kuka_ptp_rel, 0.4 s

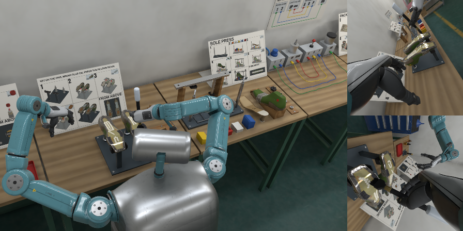R joints 122 39 -65 131 73 -79 -5, 464 -69 302, 79 -14 -59, 13 99 -7, 8, tips 15 34 124, 20 58 125, 4 56 125. L joints 119 53 -66 85 -65 93 157, 515 260 292, 0 0 -100, -42 91 0, 85, tips 15 3 125, 21 -97 125, 4 -97 125. Torso joints 205. Base. Camera -572 400 1433, 60 -38 -70, -45 -89 9

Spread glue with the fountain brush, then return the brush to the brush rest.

R: PTP_REL {A1 0.50, A2 -0.26, A3 0.37, A4 -0.79, A5 0.73, A6 -0.23, A7 -0.48}
R: GRIP(0.0)
